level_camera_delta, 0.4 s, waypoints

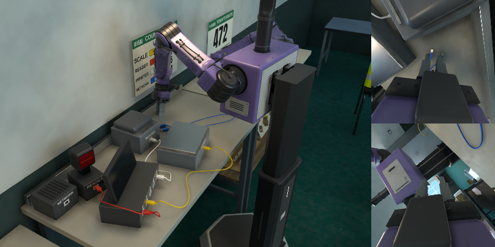R 232 808 1775, 21 25 -95, 34 89 31, 32. L -119 893 1559, -8 97 -21, -44 16 88, 18. Base. Camera 992, 1 52 85, 100 -1 0

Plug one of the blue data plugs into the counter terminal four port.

R500500500500500500500 L497580482500504500500 B500500500
